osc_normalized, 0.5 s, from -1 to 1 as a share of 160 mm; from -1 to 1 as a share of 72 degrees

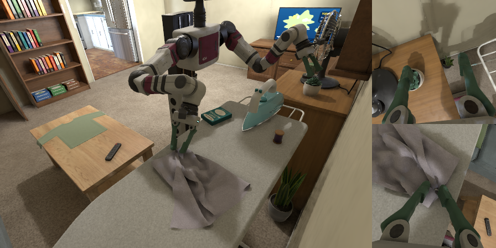R 383 -561 910, 12 -60 -79, -98 -20 1, 20. L 605 194 991, 61 -11 -78, -11 -99 5, 100. Camera 765 -923 1367, -56 60 -57, 76 65 -6

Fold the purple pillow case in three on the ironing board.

[0.100, -0.035, 0.246, -0.042, -0.024, 0.055, 0.61, 0.000, 0.000, 0.000, 0.000, 0.000, 0.000, -1.00]
